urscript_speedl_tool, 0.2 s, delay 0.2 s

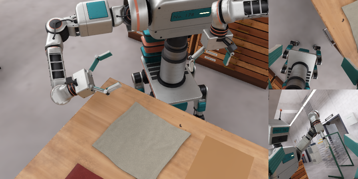R -71 736 775, 88 -44 16, 27 20 -94, 144. L 313 778 826, 0 100 0, -97 0 -24, 144. Camera 1009, 0 74 67, 100 0 0

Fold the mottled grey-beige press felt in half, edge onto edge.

speedl(in_tool([-0.148, -0.006, 0.020, 0.46, -0.70, -0.72]), a=5) # right
rq_move(0) # right
speedl(in_tool([0.000, 0.000, 0.000, 0.00, 0.00, 0.00]), a=5) # left
rq_move(0) # left
